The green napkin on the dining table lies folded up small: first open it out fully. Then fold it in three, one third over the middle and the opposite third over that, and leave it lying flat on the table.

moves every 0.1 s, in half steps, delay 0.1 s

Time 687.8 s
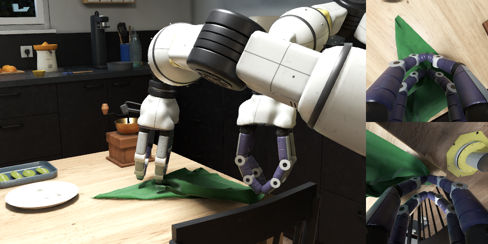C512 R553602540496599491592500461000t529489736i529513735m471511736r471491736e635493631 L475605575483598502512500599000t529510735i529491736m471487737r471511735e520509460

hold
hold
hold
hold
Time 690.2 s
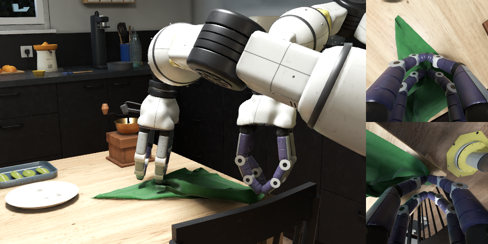C512 R553602540496599491592500461000t529489736i529513735m471511736r471491736e635493631 L475605575483598502512500599000t529510735i529491736m471487737r471511735e520509460

hold
hold
Lt500478488i500534481m500538480r500466482
Lt500491494i500518489m500521488r500482490
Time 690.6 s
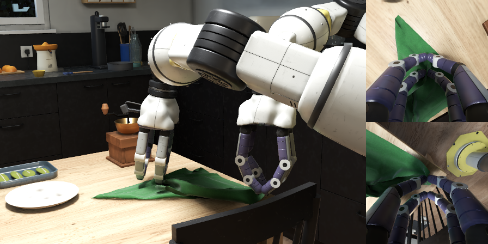C512 R553602540496599491592500461000t529489736i529513735m471511736r471491736e635493631 L475605575483598502512500599000t529510735i529491736m471487737r471511735e520509460

Lt500511498i500492496m500496495r500507497
Lt500518500i500479499m500482498r500521500
Lt500521501i500476501m500479499r500524501
Lr500518501
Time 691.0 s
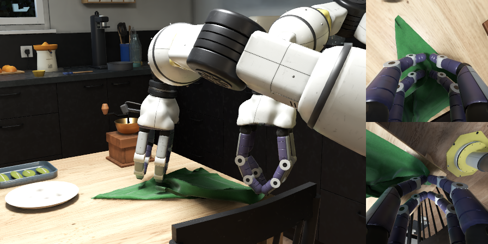C512 R553602540496599491592500461000t529489736i529513735m471511736r471491736e635493631 L475605575483598502512500599018t529524734i529480733m471478734r471523734e520509460

Lm500494500r500506500
Lt500501500
Lr500499500
L500496500
